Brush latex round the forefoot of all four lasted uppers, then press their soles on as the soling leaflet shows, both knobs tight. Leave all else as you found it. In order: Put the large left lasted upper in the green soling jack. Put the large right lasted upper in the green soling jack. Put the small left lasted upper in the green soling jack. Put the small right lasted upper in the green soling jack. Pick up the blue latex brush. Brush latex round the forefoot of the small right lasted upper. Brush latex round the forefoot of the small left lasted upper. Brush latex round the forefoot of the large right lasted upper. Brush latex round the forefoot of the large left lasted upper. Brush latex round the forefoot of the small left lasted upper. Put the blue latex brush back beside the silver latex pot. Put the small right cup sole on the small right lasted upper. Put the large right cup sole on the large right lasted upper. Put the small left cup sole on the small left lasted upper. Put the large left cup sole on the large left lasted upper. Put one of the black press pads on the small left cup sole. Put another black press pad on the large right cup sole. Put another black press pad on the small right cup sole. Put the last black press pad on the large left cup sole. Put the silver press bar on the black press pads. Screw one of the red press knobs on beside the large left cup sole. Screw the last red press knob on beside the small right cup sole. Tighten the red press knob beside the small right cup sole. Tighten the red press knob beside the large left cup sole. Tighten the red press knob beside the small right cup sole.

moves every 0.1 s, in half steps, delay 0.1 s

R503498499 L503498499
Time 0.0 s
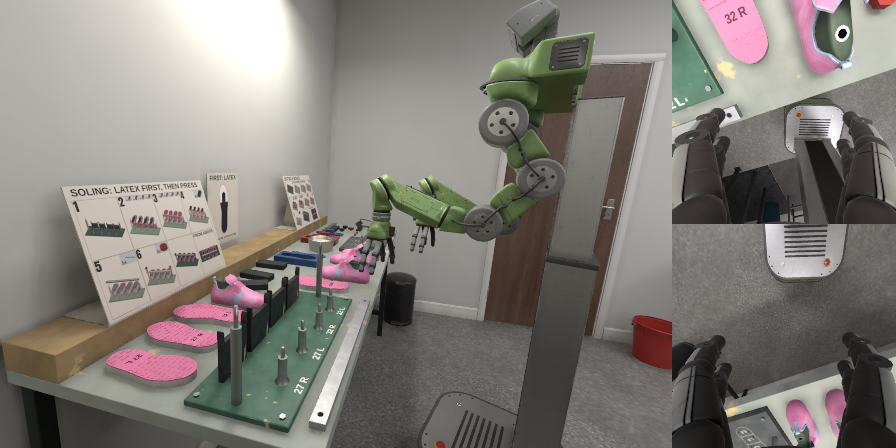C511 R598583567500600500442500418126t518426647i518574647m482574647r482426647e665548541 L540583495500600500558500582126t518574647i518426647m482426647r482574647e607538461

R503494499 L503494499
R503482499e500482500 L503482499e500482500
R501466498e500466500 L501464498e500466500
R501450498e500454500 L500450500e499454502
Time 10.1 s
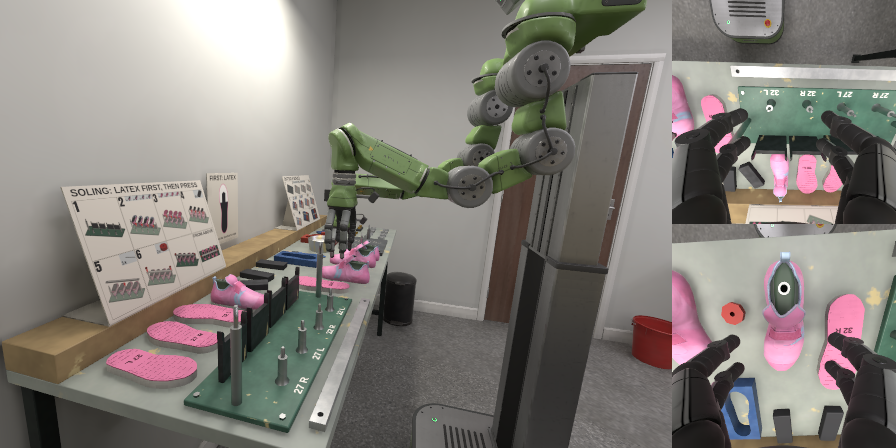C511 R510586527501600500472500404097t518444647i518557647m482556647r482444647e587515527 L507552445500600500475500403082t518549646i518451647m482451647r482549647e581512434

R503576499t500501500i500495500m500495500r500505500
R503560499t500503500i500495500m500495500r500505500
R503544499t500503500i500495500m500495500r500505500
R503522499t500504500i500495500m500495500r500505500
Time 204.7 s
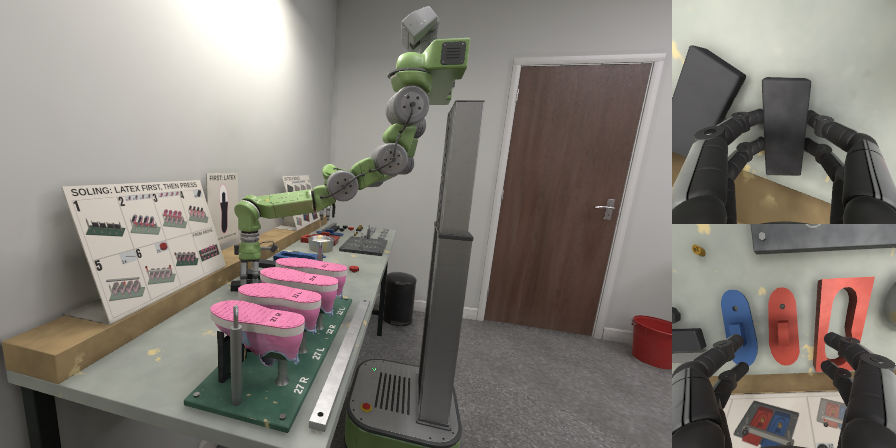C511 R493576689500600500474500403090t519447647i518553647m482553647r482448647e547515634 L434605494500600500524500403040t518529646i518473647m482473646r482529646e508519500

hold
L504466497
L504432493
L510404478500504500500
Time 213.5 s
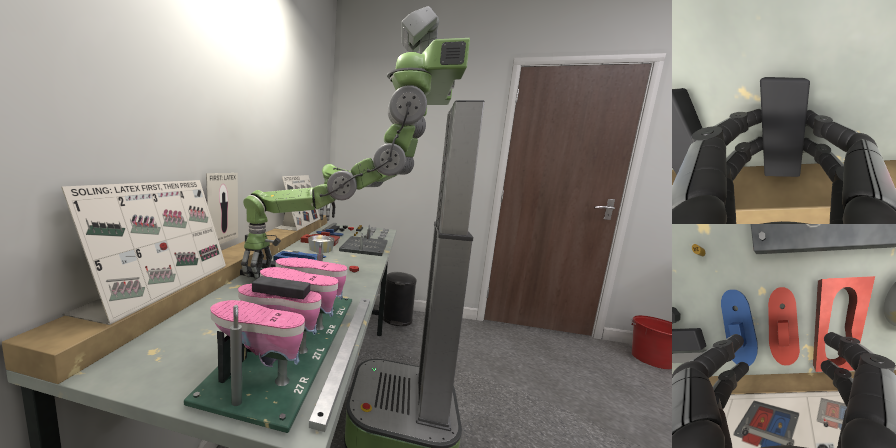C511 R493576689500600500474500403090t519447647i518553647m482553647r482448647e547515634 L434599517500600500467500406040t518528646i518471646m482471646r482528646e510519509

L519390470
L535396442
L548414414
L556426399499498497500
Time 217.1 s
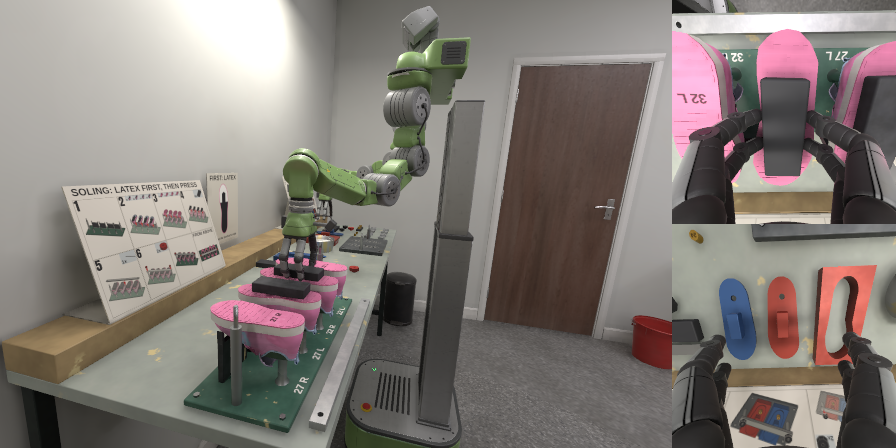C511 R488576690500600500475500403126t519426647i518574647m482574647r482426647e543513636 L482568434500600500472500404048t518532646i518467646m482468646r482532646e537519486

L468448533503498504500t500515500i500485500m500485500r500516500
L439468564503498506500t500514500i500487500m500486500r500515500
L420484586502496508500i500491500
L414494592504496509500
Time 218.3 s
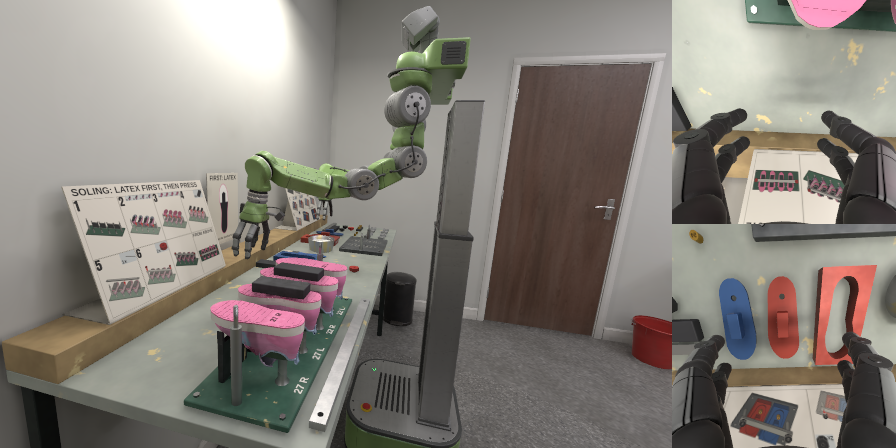C511 R488576690500600500475500403126t519426646i518574647m482574647r482426647e543513636 L435572482484599504478501402083t518549646i518451646m482451646r482550646e520517496

L448524556501498510500
L465514538
L483506518
L495502504
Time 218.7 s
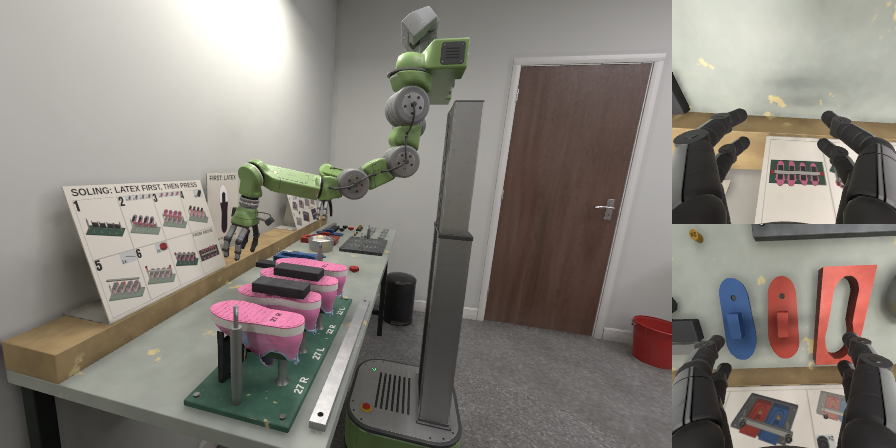C511 R488576690500600500475500403126t519426646i518574647m482574647r482426647e543513636 L427575491481598504479500402083t518549646i518451646m482451646r482550646e515517498

L501500498501500503500
R501498498
hold
hold
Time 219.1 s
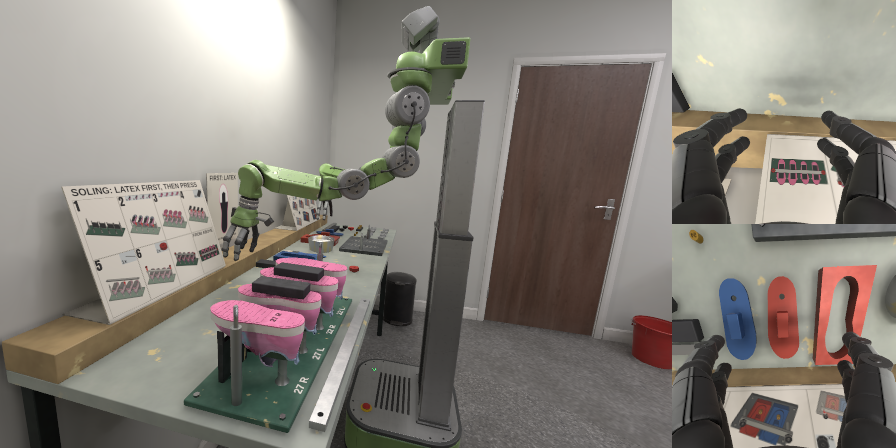C511 R488576690500600500475500403126t519426646i518574647m482574647r482426647e543513636 L426575490480598505479500402083t518549646i518451646m482451646r482550646e516517498

hold
B500497500
B500490500
B500478500
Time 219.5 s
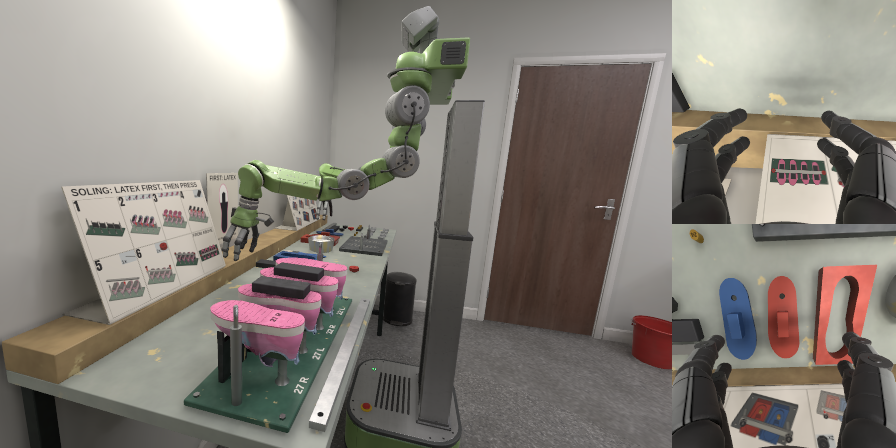C511 R488576691500600500475500403126t519426646i518574647m482574647r482426647e544513637 L427576491480598505479501402083t518549646i518451646m482451646r482550646e516517500

B500466500
R506504510499500502500 B501456500
B501448500
B501442500
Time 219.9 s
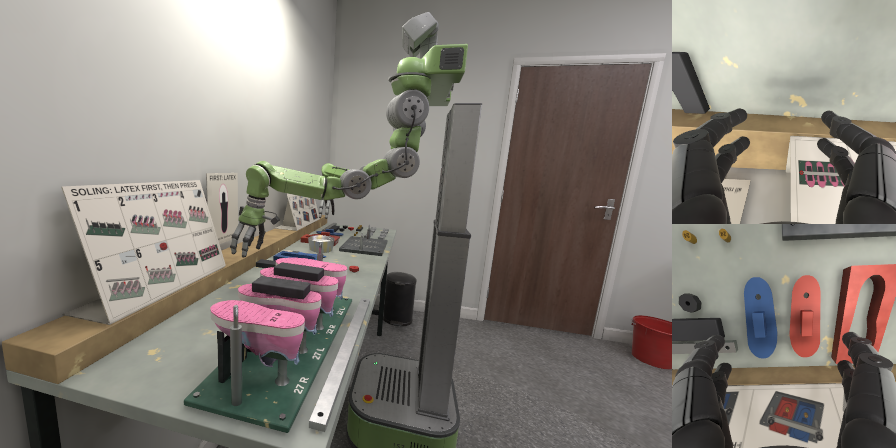C511 R493576707500600500475500403126t519426646i518574647m482574647r482426647e548513653 L431575508480598505479500402083t518549646i518451646m482451646r482550646e520517516

B500439500
B500440500
B500442500
B501447500
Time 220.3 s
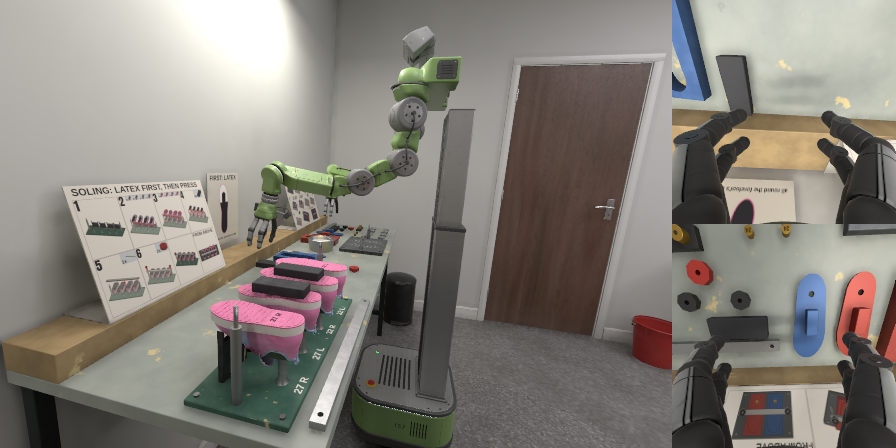C511 R499576732500600500475500403126t519426646i518574647m482574647r482426647e554513677 L437575532480598504479500402083t518549646i518451646m482451646r482550646e526517540

B501453500
B500462500
B500473500
B500485500
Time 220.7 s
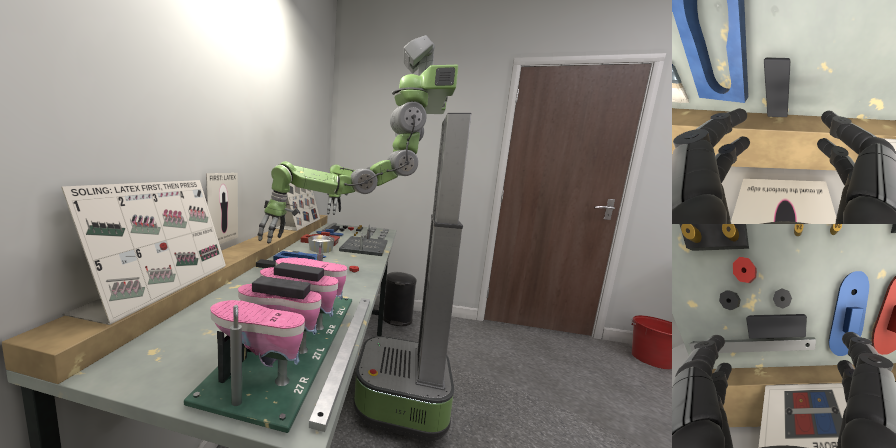C511 R502576748500600499475499403126t519426646i518574647m482574647r482426647e558513693 L441575549480598504479500402083t518549646i518451646m482451646r482550646e530517556

hold
hold
hold
hold
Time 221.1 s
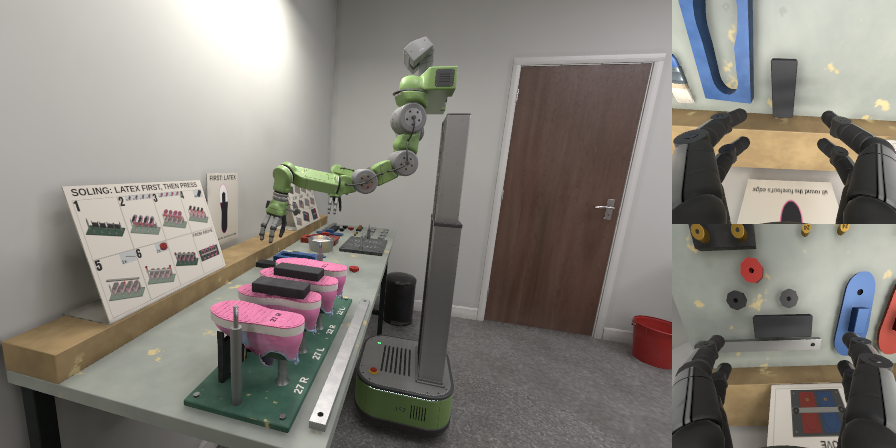C511 R502575748500600500475500403126t519426646i518574647m482574647r482426647e558513694 L441576548480598505479501402083t518549646i518451646m482451646r482550646e530517557

hold
L503496506
hold
hold
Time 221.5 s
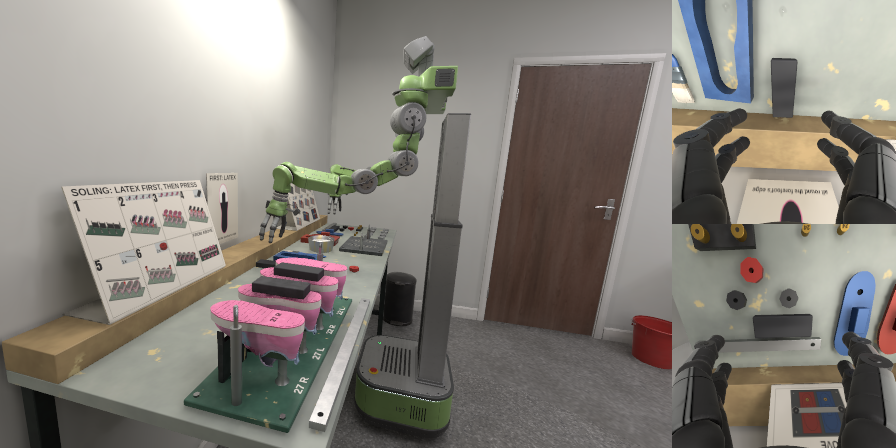C511 R503576749500600500475500403126t519426646i518574647m482574647r482426647e558513694 L441575549480598504479500402083t518549646i518451646m482451646r482550646e530517557

hold
hold
hold
hold
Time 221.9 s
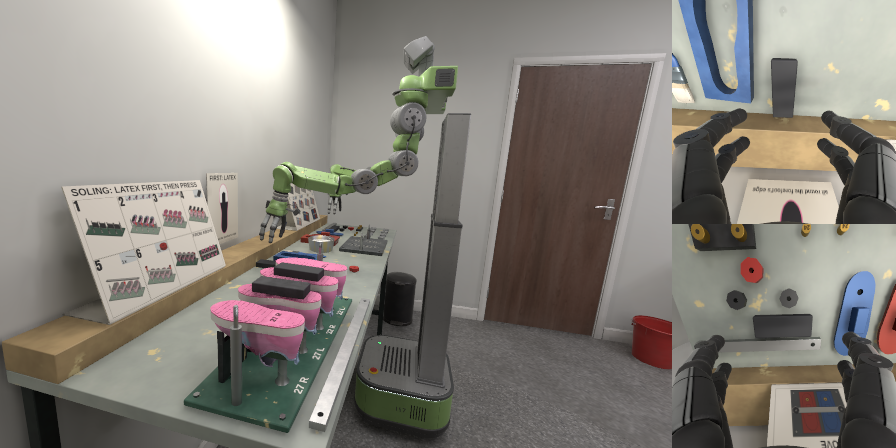C511 R503576748500600500475500403126t519426646i518574647m482574647r482426647e558513694 L441576549480598505479500402083t518549646i518451646m482451646r482550646e530517557

hold
hold
hold
R503524499 L503524499
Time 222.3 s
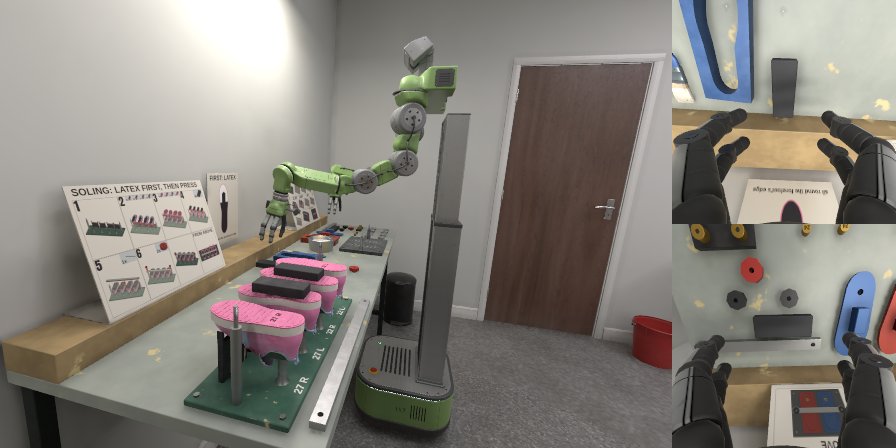C511 R503576749500600500475500403126t519426646i518574647m482574647r482426647e558513694 L441575549480598504479500402083t518549646i518451646m482451646r482550646e530517557

R504552500 L502552501
R505576498 L502578501
R503584502 L501586503
R504588500 L503588502
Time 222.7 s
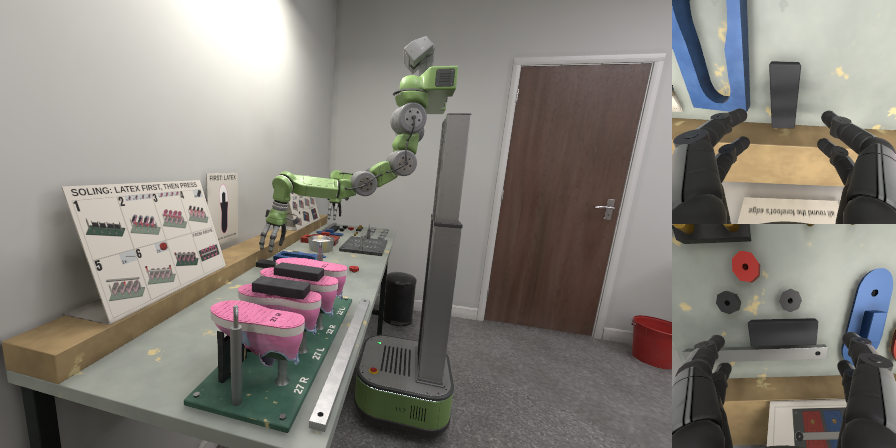C511 R503590749500600499475499403126t519426646i518574647m482574647r482426647e557516695 L441590549480598505479501402083t518549646i518451646m482451646r482550646e529520557

R503578499 L502580501
R504562497 L503562499
R503542499 L503544499
R503522499 L503524499
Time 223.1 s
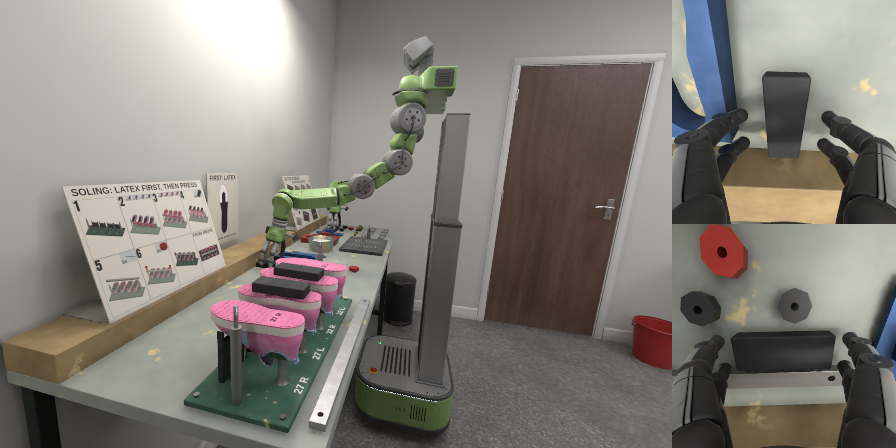C511 R503603749500600499475500403126t519426646i518574647m482574647r482426647e556517697 L440603549480598505479501402080t518549646i518453647m482451646r482550646e528522557

hold
R501500498 Li500497500
Li500496500
Rt500504501i500497500m500497500r500503500 Lt500496500i500502500m500503500r500497500
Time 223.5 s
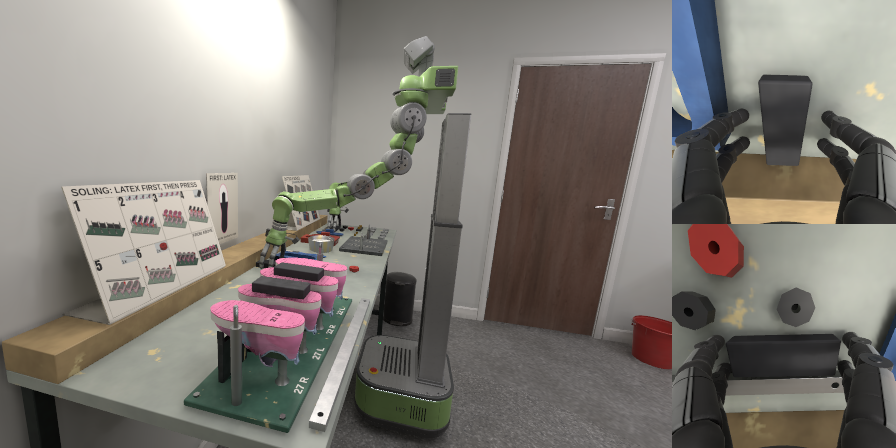C511 R503605749500600500475500403126t519426646i518574647m482574647r482426647e555517697 L441604549480598505479501402080t518549646i518453646m482451646r482550646e527522557

Rt500506500i500495500m500495500r500505500 L504502500t500494500i500505500m500505500r500495500
R500498500500502500500i500495500m500495500r500505500 Lt500495500m500505500r500495500
Rt500504500i500496500m500496500r500504500 L504502500i500505500m500505500r500495500
R501498498t500503500i500496500m500496500r500504500 L504502500497500501500t500497500i500506500m500505500r500495500
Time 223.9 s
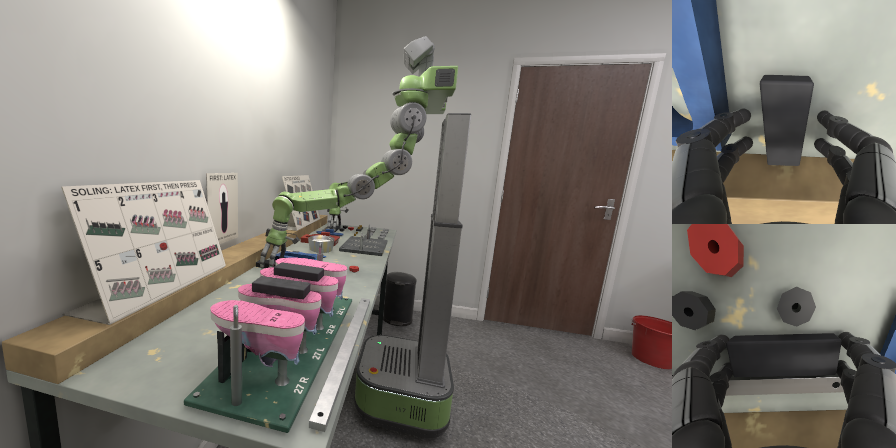C511 R503605749500600500474500404120t519432646i518568647m482568647r482432647e555517697 L441604550480598505479501402073t518544646i518455646m482455646r482545646e528523557

Rt500503500i500496500m500495500r500504500 Lt500496500m500505500r500495500
Rt500500501i500499500m500499500r500501500 Lt500495500i500505500m500505500r500495500
Rt500505502i500491502m500491502r500509502 Lt500495500i500506500m500505500r500495500
Rt500511503i500482504m500482504r500518504 Lt500495500m500505500r500495500
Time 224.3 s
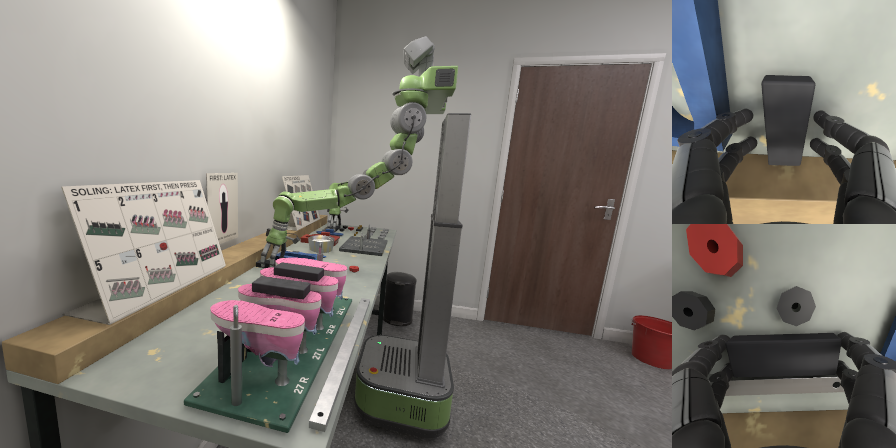C511 R503605749500600500474500403118t519433647i518567647m482567646r482433647e555517697 L441604550480598504479500402065t518539646i518458646m482461646r482539646e528523557

Rt500515503i500476504m500476504r500524504 Lt500495500i500505501m500505500r500495500
Lt500495500i500505501m500505500r500495500
Ri500478503 Lt500495500i500505501m500505500r500495500
Lt500495500m500505500r500495500
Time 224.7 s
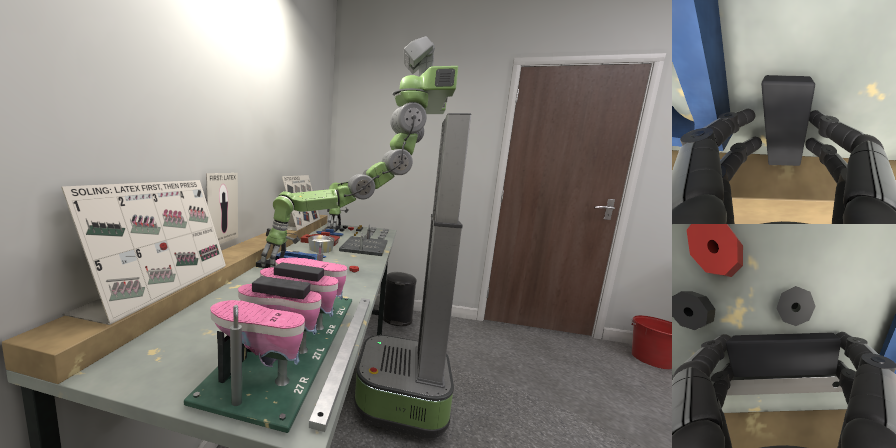C511 R503605749500600500474500403115t519434647i518565647m482565647r482435647e555517697 L441604550480598504479500402057t518533646i518460646m482467646r482533646e528523557

Lt500495500i500505500m500505500r500495500
Lt500501500m500505500r500495500
Li500505500m500505500r500495500
Li500505500m500499500r500501500
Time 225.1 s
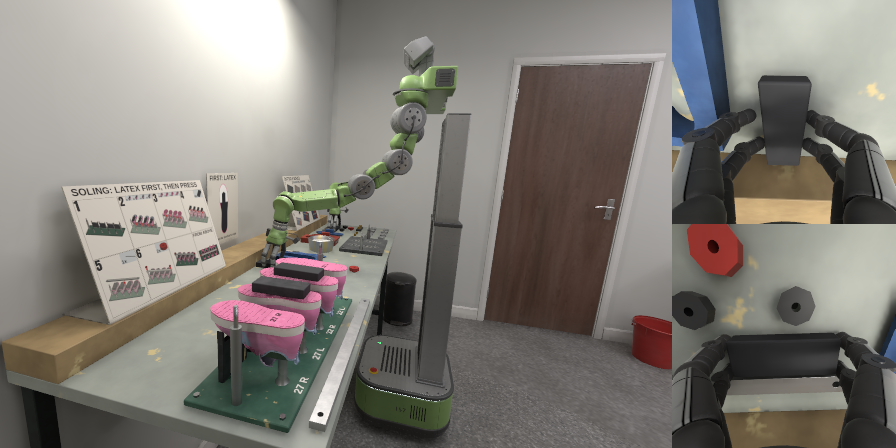C511 R503605749500600500474500403115t519434647i518565647m482565647r482435647e555517697 L441604550480598504479500402054t518532647i518461646m482470647r482530647e528523557

Li500505500m500499500r500501500
Li500505500
Li500505500
hold
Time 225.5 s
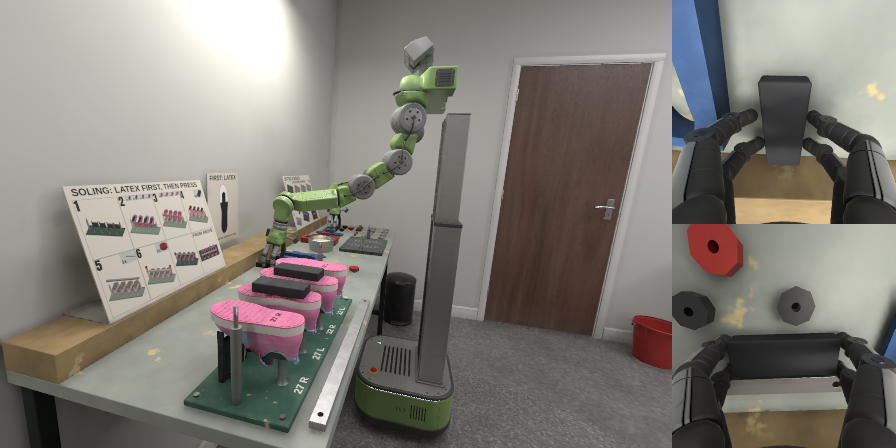C511 R503605749500600500474500403115t519434647i518565647m482565647r482435647e555517697 L441604550480598504479500402053t518533646i518463646m482469647r482531647e528523557

Li500505500
hold
Li500505500
hold
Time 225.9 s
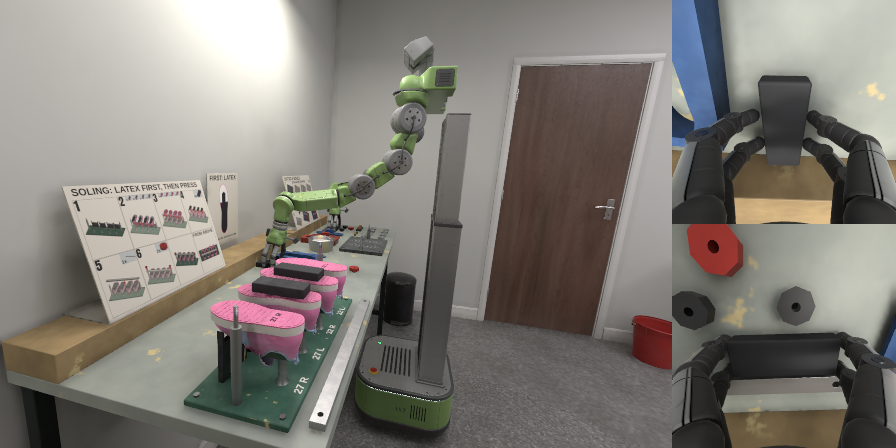C511 R503605749500600500474500403115t519434647i518565647m482565647r482435647e555517697 L441604550480598504479500402051t518533646i518465646m482469647r482531647e528523557

hold
Li500505500
hold
hold
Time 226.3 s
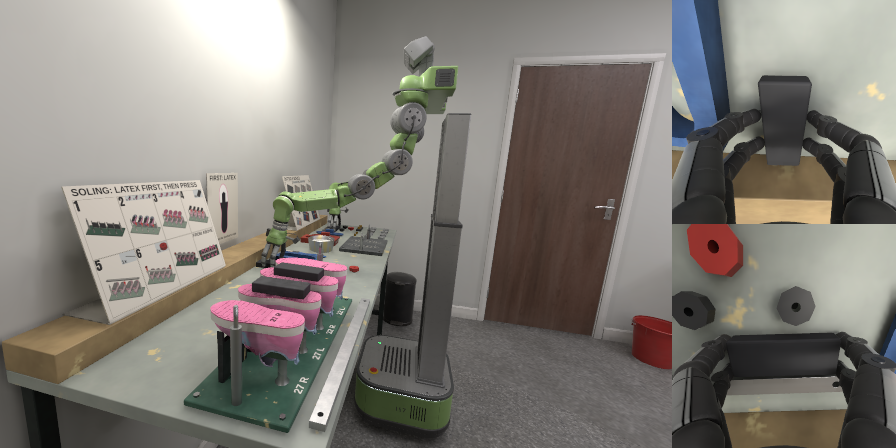C511 R503605749500600500474500403115t519434647i518565647m482565647r482435647e555517697 L441604550480598504479500402049t518533646i518467646m482469647r482531647e528523557

Li500504500
Li500504501
hold
Li500505500
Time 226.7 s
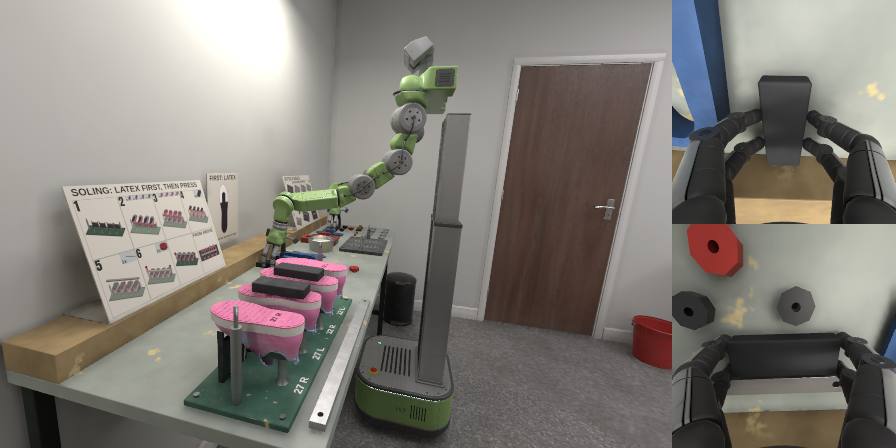C511 R503605749500600500474500403115t519434647i518565647m482565647r482435647e555517697 L441604550480598504479500402048t518533646i518469647m482469647r482531647e528523557

Li500505500
Li500505500
Lt500499500i500502500m500502500r500498500
Lt500493499i500509498m500510498r500490498
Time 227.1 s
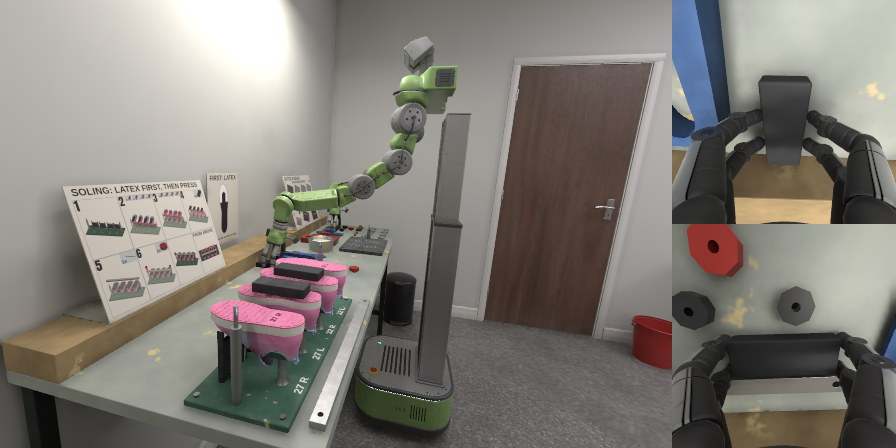C511 R503605749500600500474500403115t519434647i518565647m482565647r482435647e555517697 L441604550480598504479500402047t518533646i518470647m482470647r482531647e528523557

Lt500488497i500517495m500518495r500482495
Lt500487497i500521494m500521494r500479494
R501496498 L502500497
R502472497500498500500 L502480497
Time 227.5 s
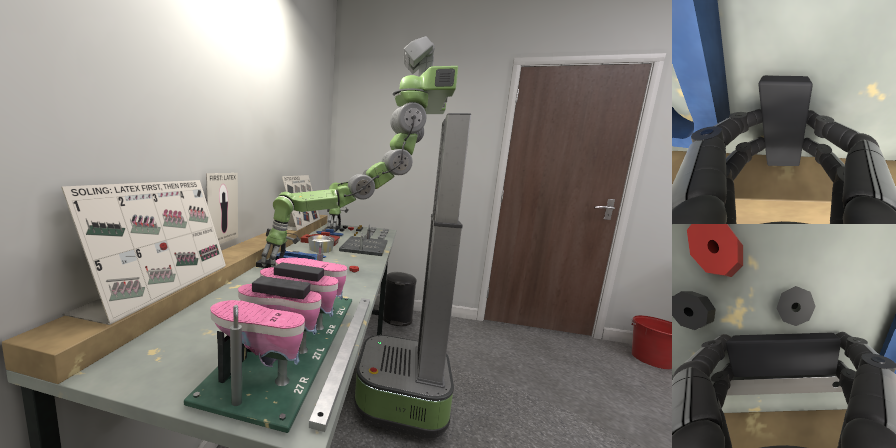C511 R503605749500600500474500403115t519434647i518565647m482565647r482435647e555517697 L441604550480598504479500402041t518529646i518472646m482472646r482529646e528523557

R499438493500496500500 L504450497
R485414464502486501500 L501416503i500518495
R473408430500470500500 L502396508
R460422400500458500500 L499386522
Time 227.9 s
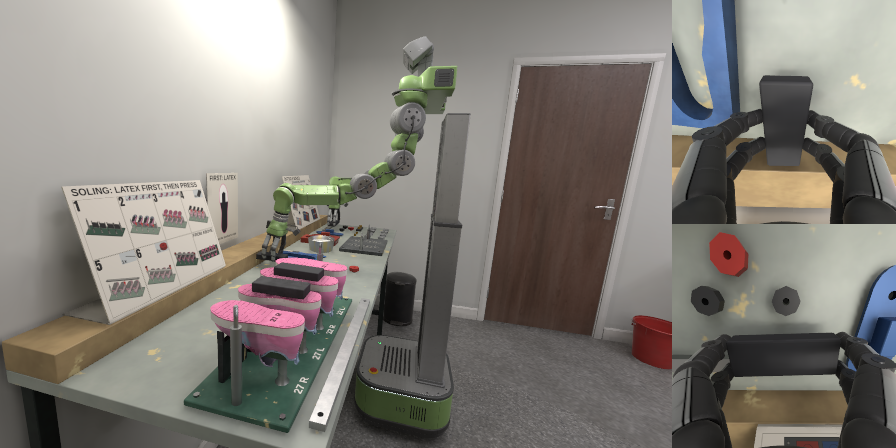C511 R500591742500600501484501401115t519434647i518565647m482565647r482435647e558518690 L441590551479598504479499402041t518529646i518472646m482472646r482529646e531521558

R448436384498450499500 L497386537501502498500
R446450374498446499500 L494388552501504498500
R443450372498444499500 L494392561501504498500
R445452373498444499500 L495400559500504500500
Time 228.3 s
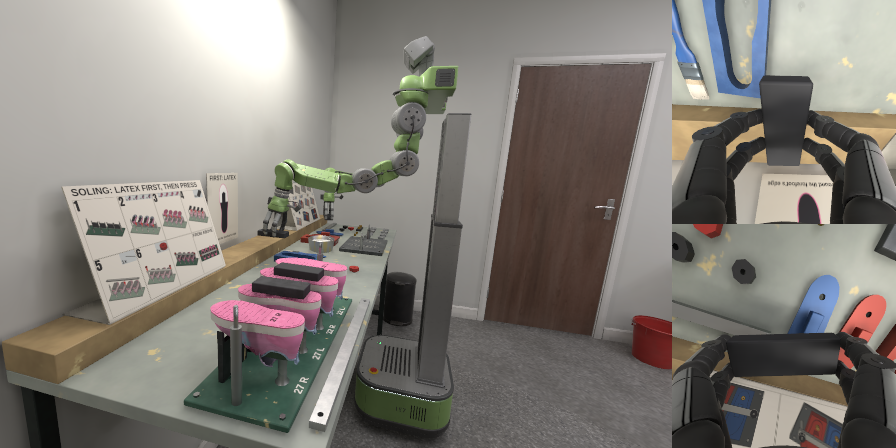C511 R490579718500600501520501402115t519434647i518565647m482565647r482435647e557518679 L440568560479598504478499403041t518529646i518472646m482472646r482529646e530515561

R445450373498444499500 L497410551500504500500
R447450372497444501500 L499430538
R447450372497444501500 L501448528
R446448374498446499500 L502470517
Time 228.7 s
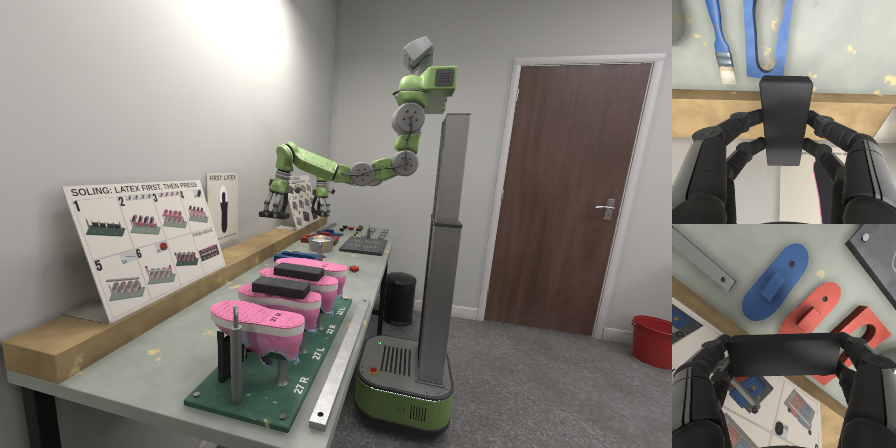C511 R479570692500600501556501417115t519434647i518565647m482565647r482435647e553515670 L439553569479598504476499403041t518529646i518472646m482472646r482529646e528509564

R445448373498446499500 L501486507
R445450373497444501500
R448452375497446501500
R452452381500448500500
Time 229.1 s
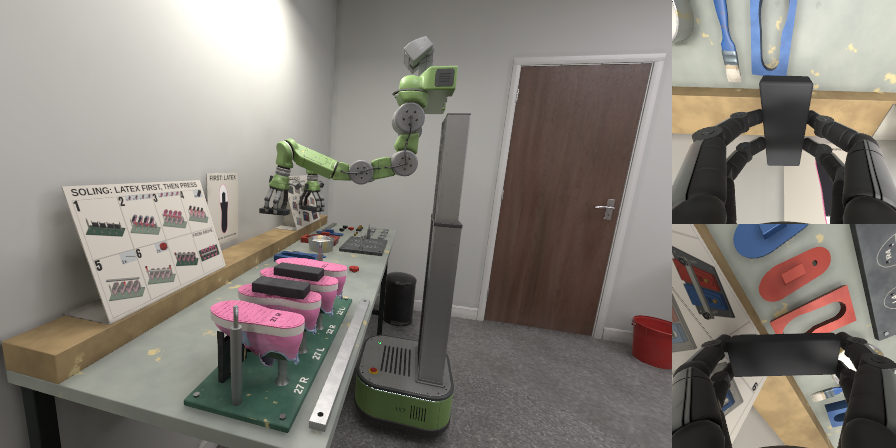C511 R467560666500600500583500445115t519434647i518565647m482565647r482435647e544509661 L439552570480598504476499403041t518529646i518472646m482472646r482529646e527509564

R456454393500452500500
R465464414499462502500
R475474438497474501500
R489486466497486501500
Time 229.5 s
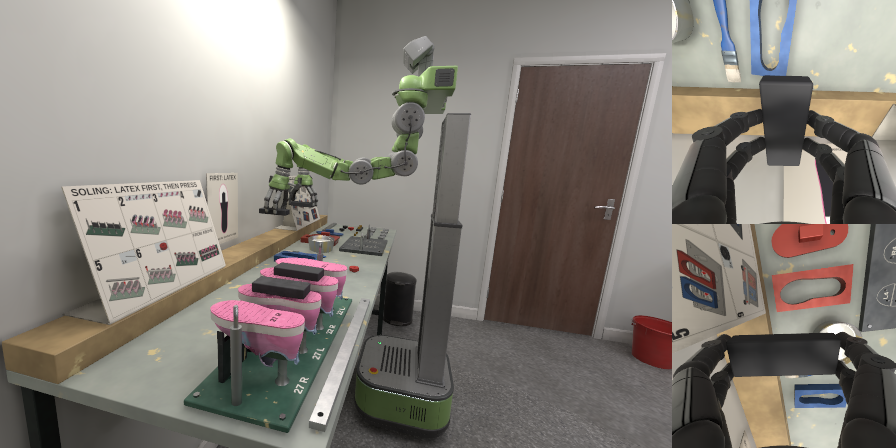C511 R459553648501600501595500470115t519434647i518565647m482565647r482435647e535502654 L439552569479598505476500403041t518529646i518472646m482472646r482529646e528509564

hold
hold
R503496502
hold
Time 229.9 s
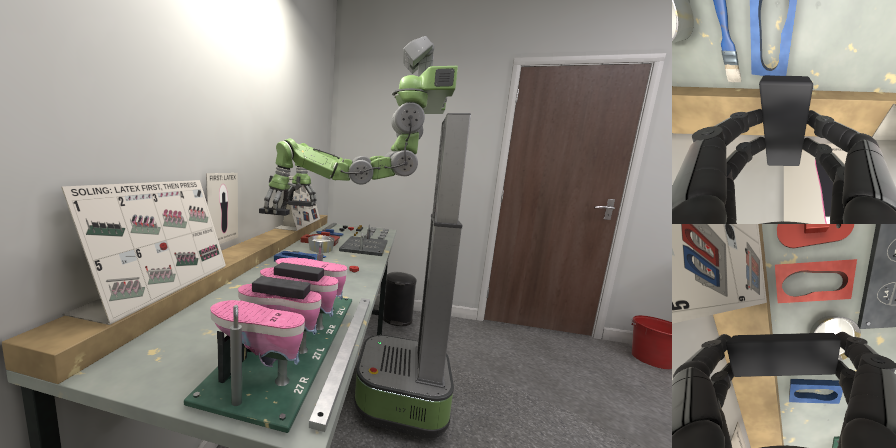C511 R459552646500600500596500472115t519434647i518565647m482565647r482435647e535502653 L439552569479598505476499403041t518529646i518472646m482472646r482529646e528509564

Rt500513502m500477503r500524503
R503498502
L503498502
hold
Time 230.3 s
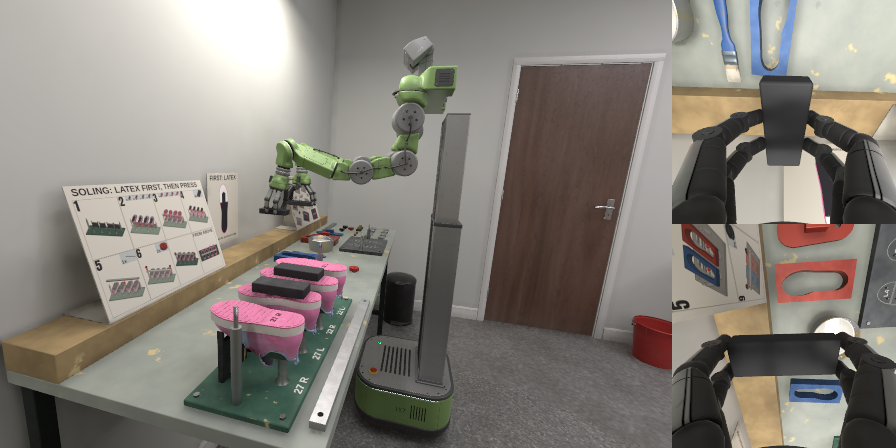C511 R459552646500600500596500472115t519434647i518565647m482565647r482435647e535502653 L439552569480598505476500403041t518529646i518472646m482472646r482529646e528509564

hold
hold
hold
B499503500
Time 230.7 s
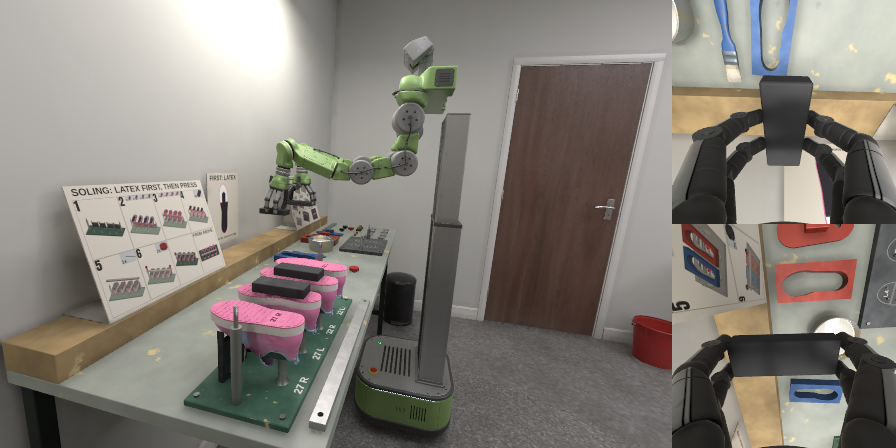C511 R459552646500600500596500472115t519434647i518565647m482565647r482435647e535502653 L439552570479598505476500403041t518529646i518472646m482472646r482529646e528509564

B496509500
B494515500
R505496496 B492520500
B490524500
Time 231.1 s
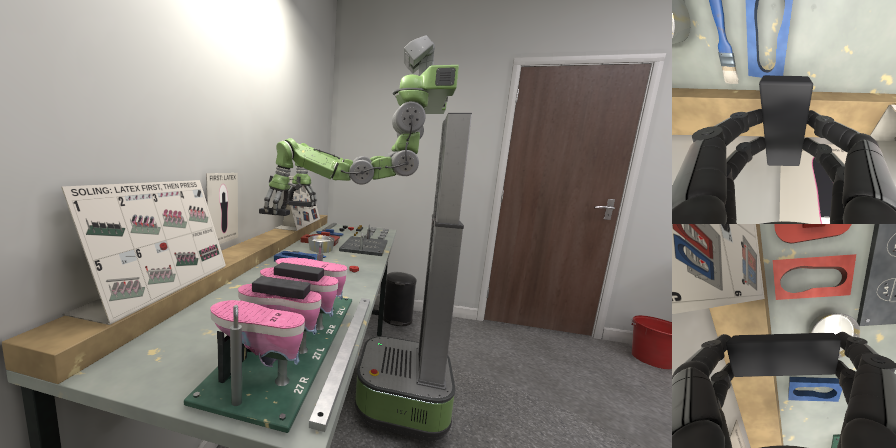C511 R459552642500600500596500472115t519434647i518565647m482565647r482435647e536502648 L440552565479598504476499403041t518529646i518472646m482472646r482529646e528509559

B487529500
B485534500
B483539500
B482543500
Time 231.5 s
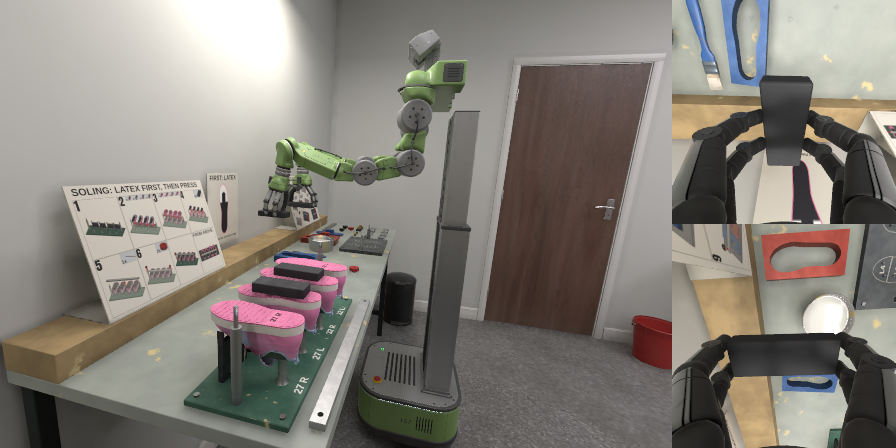C511 R462552627500600500596500472115t519434647i518565647m482565647r482435647e538502633 L442552550479598504476499403041t518529646i518472646m482472646r482529646e531509544

B480547500
B479551500
B477555500
B476557500
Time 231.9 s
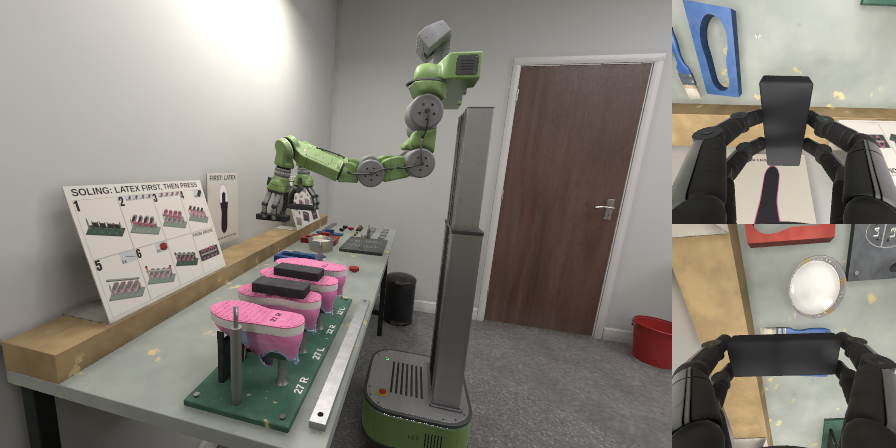C511 R465552605500600500596500472115t519434647i518565647m482565647r482435647e541502611 L446552528479598504476499403041t518529646i518472646m482472646r482529646e534509522

B474560500
B474562500
B473564500
B472566500
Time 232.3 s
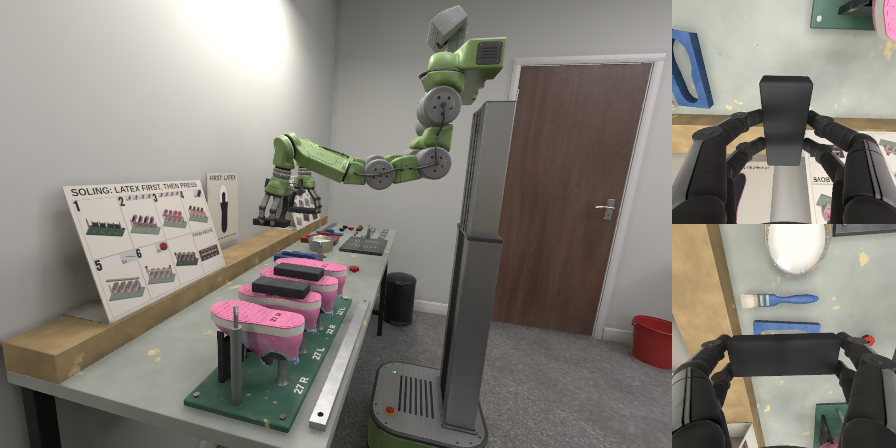C511 R469552577500600500596500472115t519434647i518565647m482565647r482435647e546502584 L450552501479598505476499403041t518529646i518472646m482472646r482529646e538509495

L502498501 B471568500
B471568500
B471568500
B472567500
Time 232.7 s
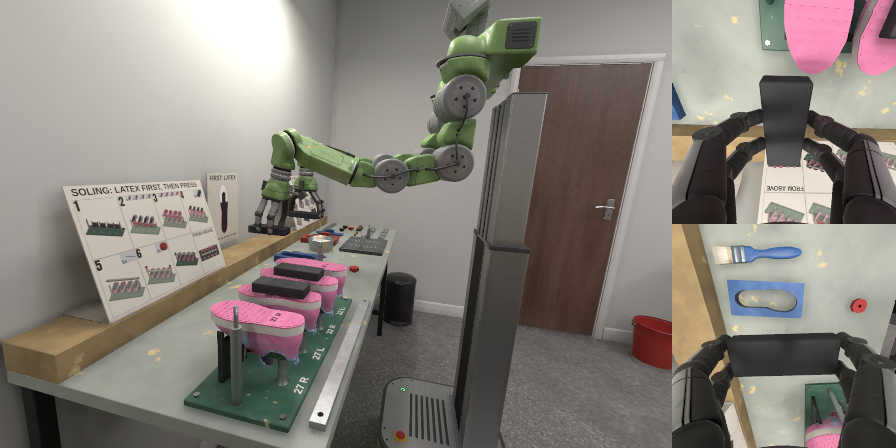C511 R474552547500600500596500472115t519434647i518565647m482565647r482435647e550502554 L455552470480598505476500403041t518529646i518472646m482472646r482529646e543509465

B472567500
B472566500
B472565500
B473563500
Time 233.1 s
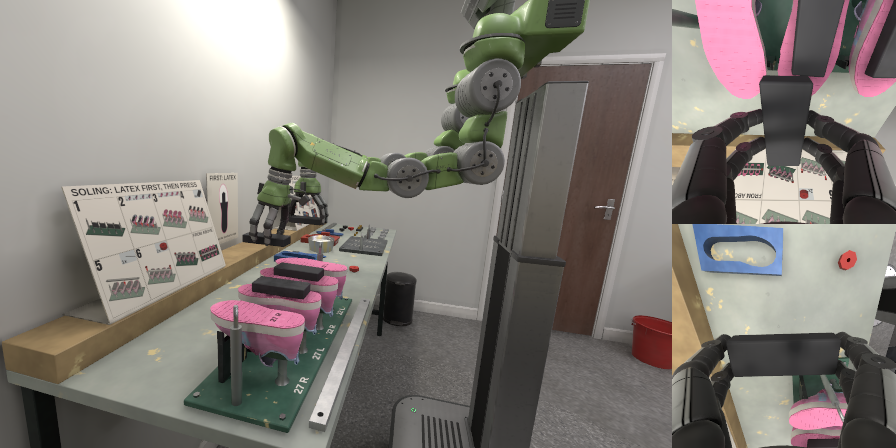C511 R478552518500600500596500472115t519434647i518565647m482565647r482435647e555502525 L459552442480598505476500403041t518529646i518472646m482472646r482529646e547509436

B474561500
B476558500
B477555500
B478552500
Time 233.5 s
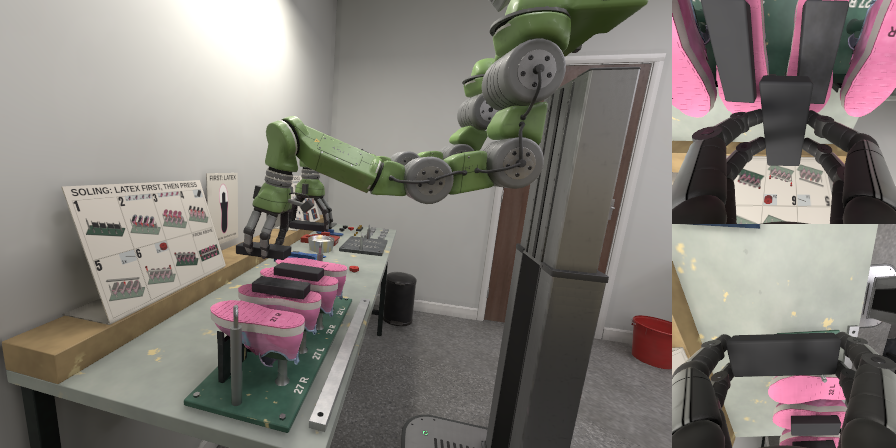C511 R482552492500600500596500472115t519434647i518565647m482565647r482435647e559502499 L463552415479598505476500403041t518529646i518472646m482472646r482529646e551509410

B480548500
B481544500
B483540500
B485536500
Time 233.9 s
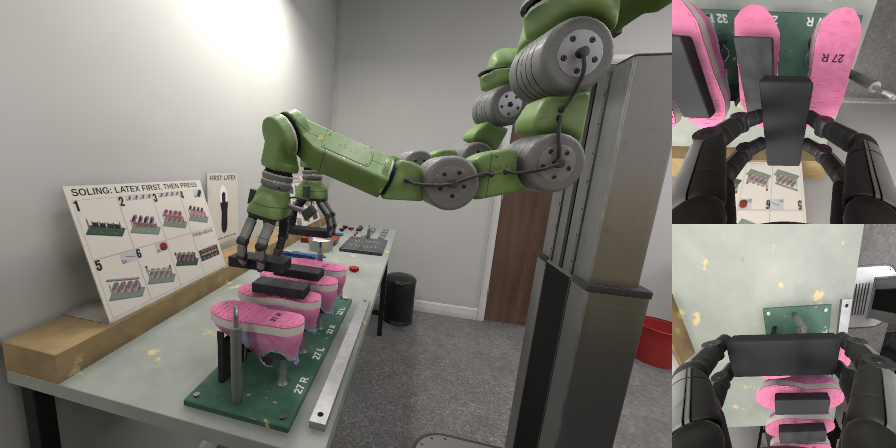C511 R485552472500600500596500472115t519434647i518565647m482565647r482435647e562502479 L466552395480598505476500403041t518529646i518472646m482472646r482529646e554509390

B487530500
B489525500
B491520500
B494516500
